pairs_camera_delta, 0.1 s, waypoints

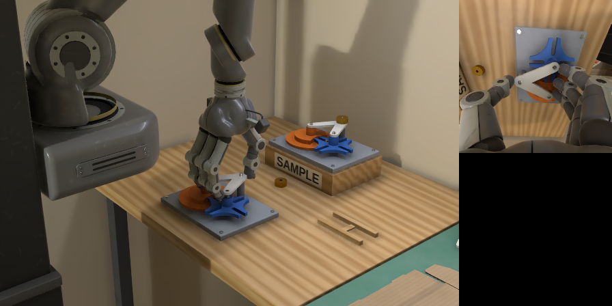R 0 48 1388, 0 91 41, -77 26 -58, 77, tips 0 -54 176, 30 51 178, 0 47 178, -30 49 178. Base. Camera 674, -1 -91 -41

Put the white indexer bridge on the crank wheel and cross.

position x=+0 y=+1 z=+0 rotation rx=-0.1 ry=+0.2 rz=-0.3 grip=-3 thumb thumb_x=+0 thumb_y=+4 thumb_z=+0 index index_x=+0 index_y=-3 index_z=+0 middle middle_x=+0 middle_y=+0 middle_z=+0 ring ring_x=+0 ring_y=-3 ring_z=+0 | base forward=+0 left=+0 turn_left=+0.0
